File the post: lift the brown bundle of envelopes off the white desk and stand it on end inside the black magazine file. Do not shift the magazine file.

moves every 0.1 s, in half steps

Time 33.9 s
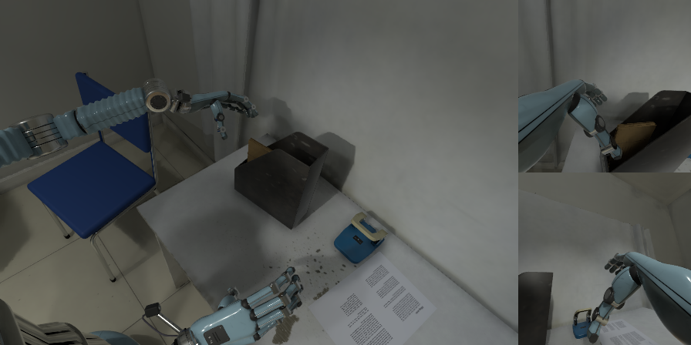C550 R515657309542547578576435499108t516511620i525668620m507669619r489669614l472664594e433675209 L498650427557569456438502422108t516477626i525344628m507345628r489344623l472345604e380633386

L474484496t500501500
L473486493
L470486488
L469486484
L467486483
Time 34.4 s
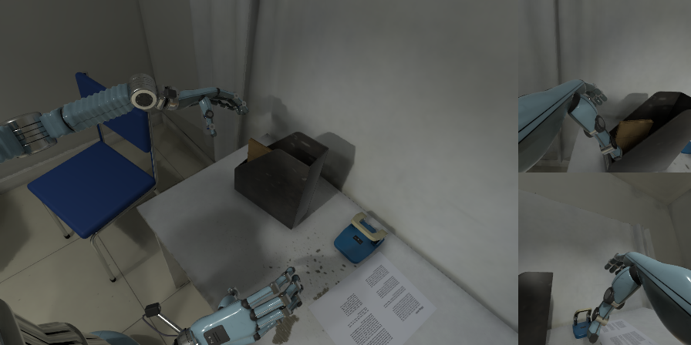C550 R515657309541547578576435499108t516511620i525668620m507669619r489669614l472664594e433675209 L490646424558569456438502421108t516477626i525344628m507345628r489344622l472344603e371635388

L466486481
L465488477
L463488474
L462490470
L460490469
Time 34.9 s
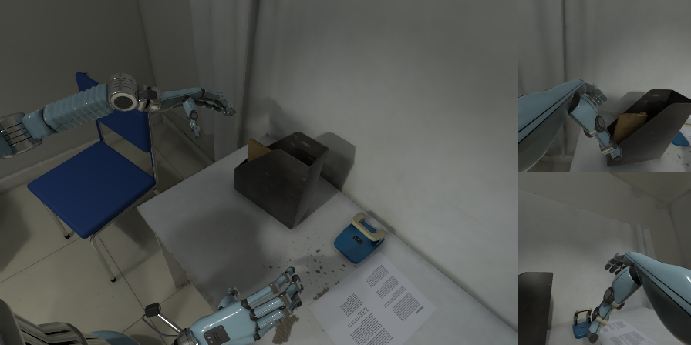C550 R515657309541547578576435499108t516511620i525668620m507669619r489669614l472664594e433675209 L480642418558569457438502421108t516477626i525344628m507345628r489344622l472344603e360637389

L462490470
L468492471e464500503
L475494477e470498503
L482498483e479500501
L488498489
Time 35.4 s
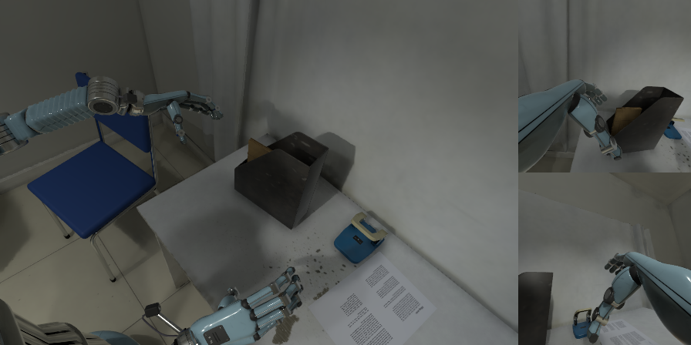C550 R515657309542547578576435499108t516511620i525668620m507669619r489669614l472664594e433675209 L472641411558569457438502421108t516477626i525344628m507345628r489344622l472344603e352638389

L492498492
hold
hold
hold
hold
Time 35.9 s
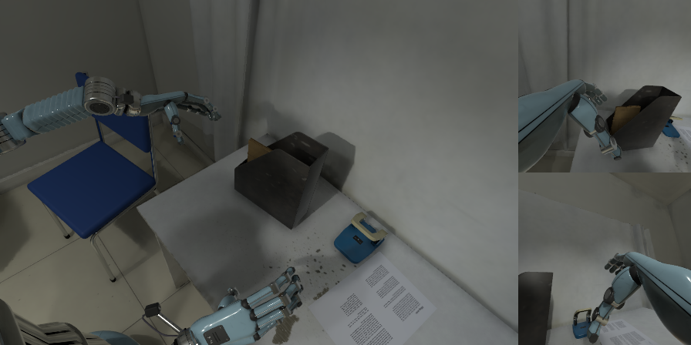C550 R515657309542547578576435499108t516511620i525668620m507669619r489669614l472664594e433675209 L471640410557569456438502422108t516477626i525344628m507345628r489344622l472344603e351638389

hold
hold
hold
hold
hold
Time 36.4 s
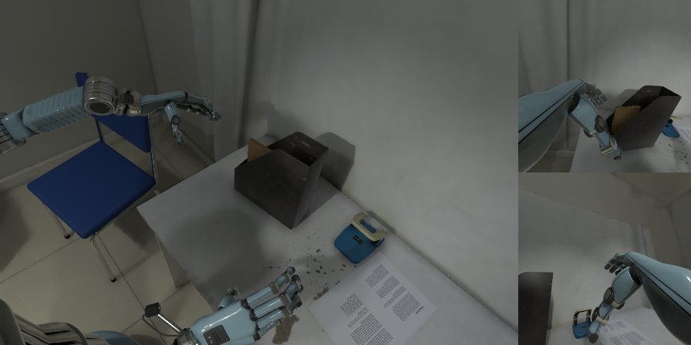C550 R515657309542547578576435499108t516511620i525668620m507669619r489669614l472664594e433675209 L471640410557569456438502422108t516477626i525344628m507345628r489344622l472344603e351638389

done
